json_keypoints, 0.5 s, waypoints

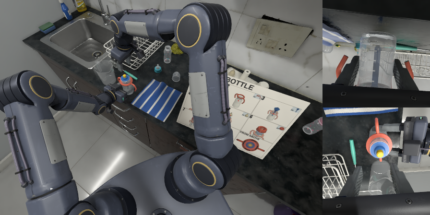R 601 -77 201, 20 14 -97, -57 82 0, 47. L 604 -65 51, 55 -75 -37, 80 60 0, 56. Base. Head -23 59. Camera 36 -26 716, 47 -20 -86, -39 -92 0
{"right": {"points": [576.6, -93.8, 317.5, 620.0, -104.8, 201.2, 581.7, -49.6, 201.1]}, "left": {"points": [537.7, 25.1, 95.3, 634.5, -41.9, 50.6, 573.4, -87.1, 50.8]}, "base": [0.0, 0.0, 0.000], "head": [-0.398, 1.029]}

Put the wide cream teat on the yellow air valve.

{"right": {"points": [554.7, -257.1, 340.6, 587.0, -288.2, 224.4, 580.2, -221.4, 224.0]}, "left": {"points": [537.3, 24.8, 94.5, 630.0, -44.8, 49.0, 576.9, -84.2, 49.1]}, "base": [0.1, 0.1, 0.000], "head": [-0.396, 1.028]}
